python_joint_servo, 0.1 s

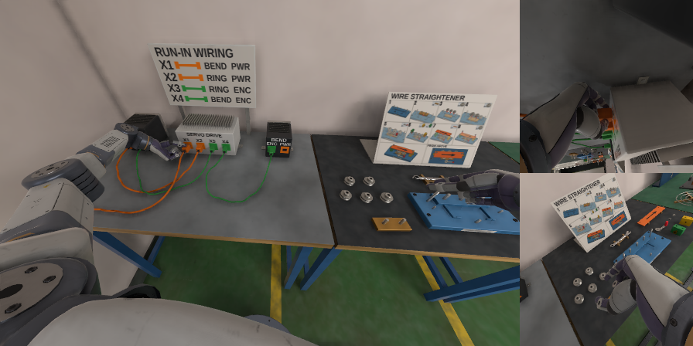R joints 40 81 -27 129 64 -68 109, 510 -307 223, 37 60 -71, 70 -68 -21, 23, tips 15 20 124, 15 73 125, 6 43 74, -10 40 66, -22 39 60. L joints 61 59 -65 34 132 -72 99, 640 548 53, 73 -68 -8, 15 3 99, 4, tips 3 -36 120, 15 -66 126, 7 -45 63, -10 -43 56, -22 -42 51. Torso joints 687. Base. Head 17 46. Camera 122 24 540, 67 21 -71, 29 -96 0
right.servo_j([0.702, 1.412, -0.477, 2.245, 1.119, -1.195, 1.904])
right.gripper.move(0.023)
right.move_thumb(0.015, 0.020, 0.124)
right.move_index(0.015, 0.073, 0.125)
right.move_middle(0.006, 0.043, 0.074)
right.move_ring(-0.010, 0.040, 0.066)
right.move_little(-0.022, 0.039, 0.060)
left.servo_j([1.065, 1.034, -1.132, 0.585, 2.304, -1.258, 1.733])
left.gripper.move(0.004)
left.move_thumb(0.003, -0.036, 0.120)
left.move_index(0.015, -0.066, 0.126)
left.move_middle(0.007, -0.045, 0.063)
left.move_ring(-0.010, -0.043, 0.056)
left.move_little(-0.022, -0.042, 0.051)
torso.move(0.687)
base.move(0.000, 0.000, 0.000)
head.move(0.299, 0.799)

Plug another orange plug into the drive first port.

right.servo_j([0.708, 1.393, -0.482, 2.232, 1.112, -1.206, 1.895])
left.servo_j([1.091, 0.990, -1.131, 0.526, 2.298, -1.256, 1.725])
left.gripper.move(0.000)
left.move_thumb(0.018, -0.065, 0.108)
left.move_index(0.023, -0.027, 0.106)
left.move_ring(-0.011, -0.043, 0.055)
left.move_little(-0.021, -0.041, 0.052)
